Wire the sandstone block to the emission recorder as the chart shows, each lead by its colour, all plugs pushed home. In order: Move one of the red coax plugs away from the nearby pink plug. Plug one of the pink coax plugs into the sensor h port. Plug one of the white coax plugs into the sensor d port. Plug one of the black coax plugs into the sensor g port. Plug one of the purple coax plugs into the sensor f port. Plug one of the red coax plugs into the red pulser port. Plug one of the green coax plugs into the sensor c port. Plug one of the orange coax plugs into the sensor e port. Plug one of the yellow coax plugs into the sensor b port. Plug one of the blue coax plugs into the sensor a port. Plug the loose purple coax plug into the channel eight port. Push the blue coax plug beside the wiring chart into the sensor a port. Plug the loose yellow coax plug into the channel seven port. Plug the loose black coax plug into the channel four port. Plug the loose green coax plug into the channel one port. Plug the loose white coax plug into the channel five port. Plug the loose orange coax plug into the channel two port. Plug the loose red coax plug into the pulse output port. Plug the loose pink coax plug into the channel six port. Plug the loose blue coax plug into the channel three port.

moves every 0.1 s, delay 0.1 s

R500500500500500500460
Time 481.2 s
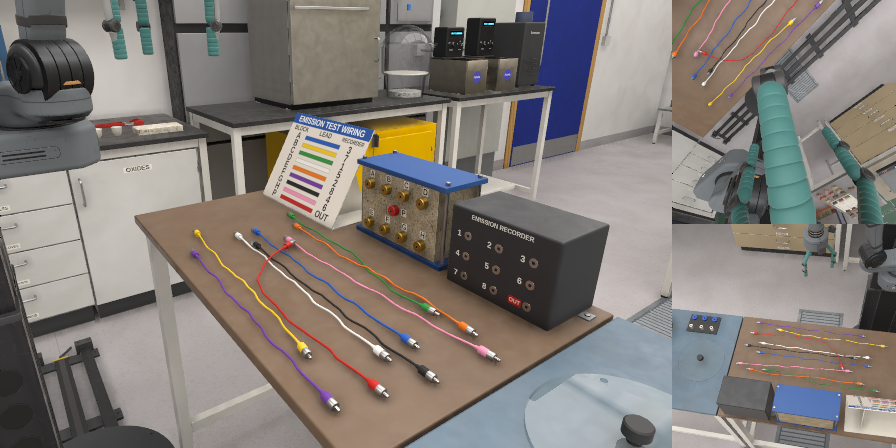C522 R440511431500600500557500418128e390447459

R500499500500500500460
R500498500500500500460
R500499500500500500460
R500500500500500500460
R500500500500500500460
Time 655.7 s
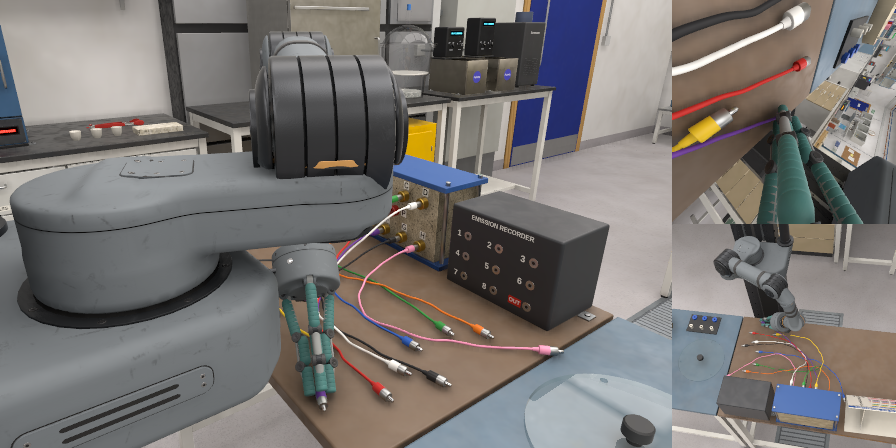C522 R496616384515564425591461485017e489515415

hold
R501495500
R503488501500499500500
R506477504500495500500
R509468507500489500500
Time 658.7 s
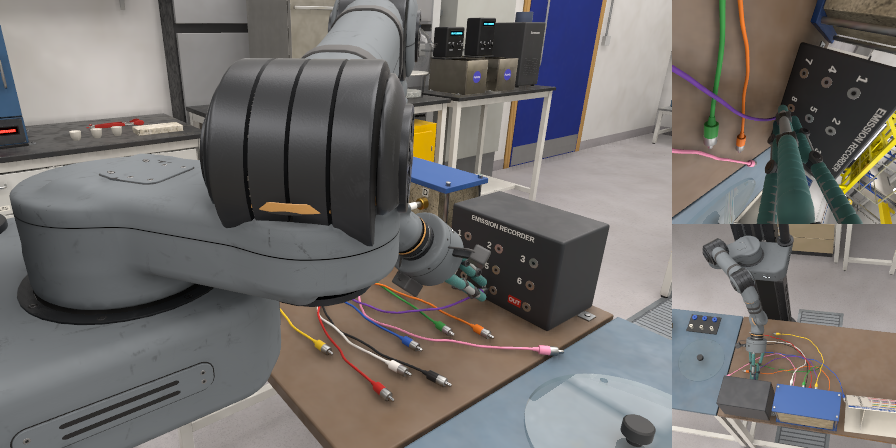C522 R563610438563564543478462590016e513506390

hold
hold
hold
hold
hold
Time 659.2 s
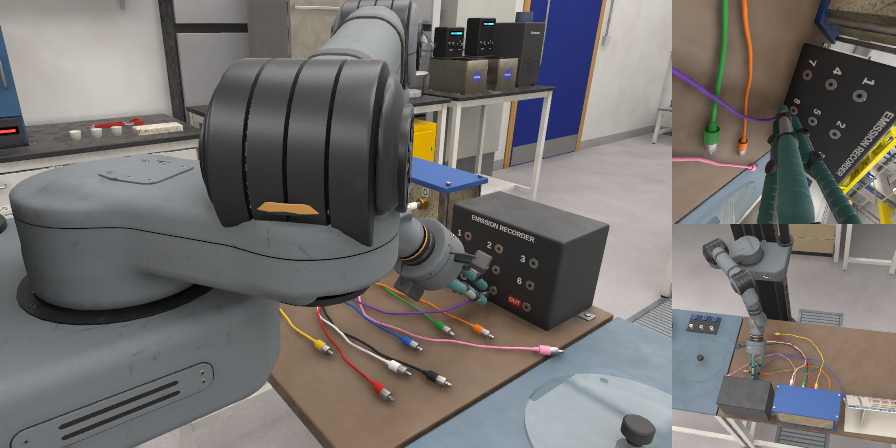C522 R563611438563564543478462590016e513507390

R502500501
R504500502
R504500503
R504500503500500501500
R505499503
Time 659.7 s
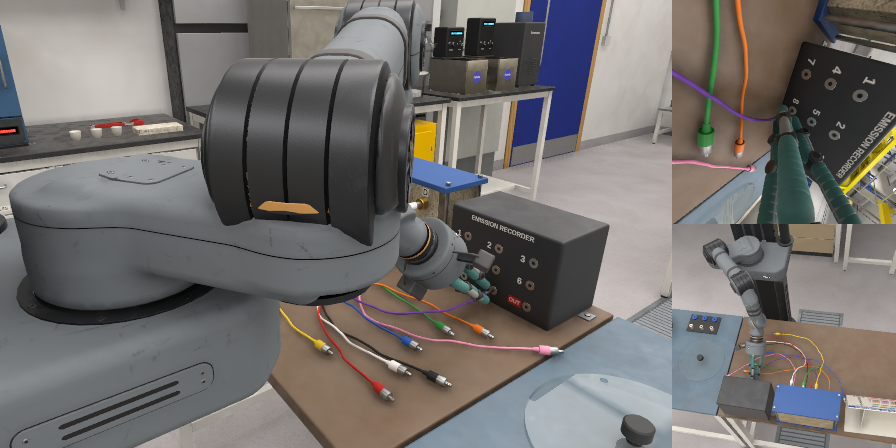C522 R565611439563565543478462590016e514507390

R506499504
R507500505
R508500506
R510500507
R512500508
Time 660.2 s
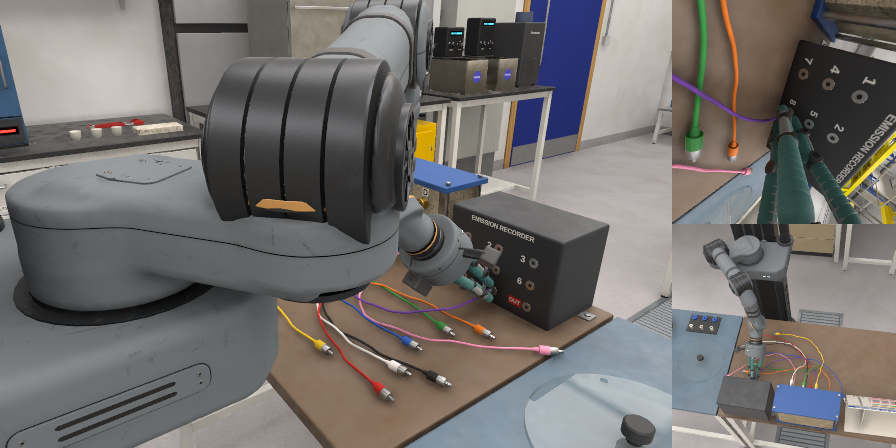C522 R568611441562566542478462590017e517507390

R511500507
hold
R505500503
R501500500
R500500499
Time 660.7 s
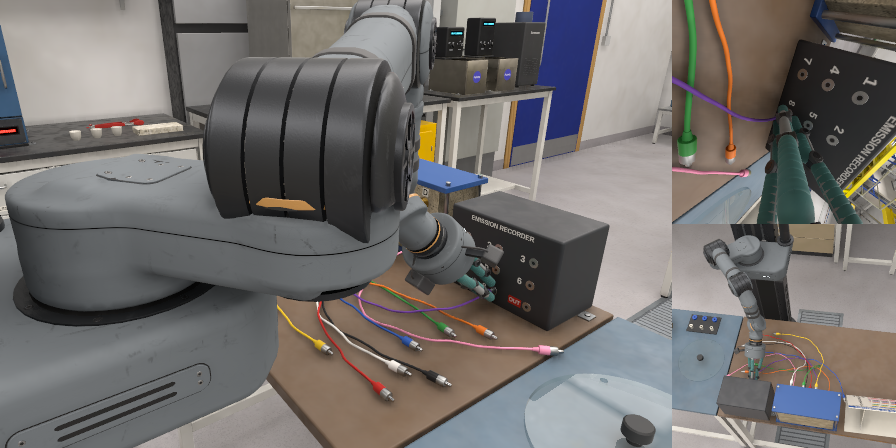C522 R568611441562565543478462590016e517507390

hold
hold
hold
hold
hold
